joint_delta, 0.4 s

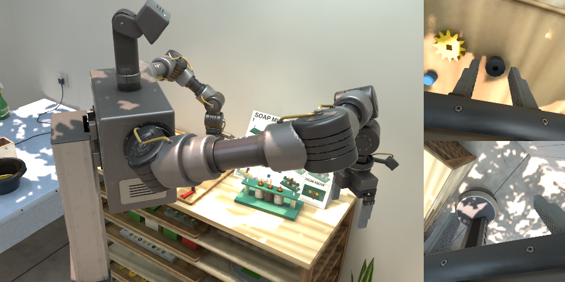R joints 120 42 -116 97 -83 21 142, 533 -353 373, 0 0 -100, 0 -100 0, 110. L joints 80 58 -121 87 -50 -4 68, 450 493 37, 0 0 -100, -78 -62 0, 44. Torso joints 905. Base. Camera -66 -1075 1029, 27 84 -47, 95 -30 2

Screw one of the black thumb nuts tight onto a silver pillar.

R499500500500501499500500 L480492503483514499466500
